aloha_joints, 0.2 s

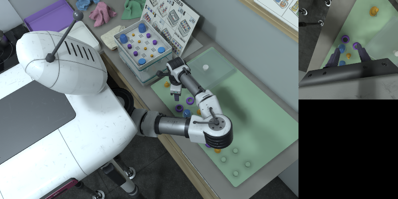R joints 57 102 -96 140 93 -76 126, 546 68 141, 0 1 -100, 69 72 1, 53. Torso joints 663. Base. Camera 175 -487 1261, 19 47 -86, 83 -55 -12
[0.991, 1.782, -1.679, 2.443, 1.622, -1.334, 2.198, 0.48, 0.663, 0.000, 0.000, 0.000]

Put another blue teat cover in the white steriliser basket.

[1.120, 1.757, -1.766, 2.446, 1.538, -1.301, 2.077, 0.48, 0.663, 0.000, 0.000, 0.000]
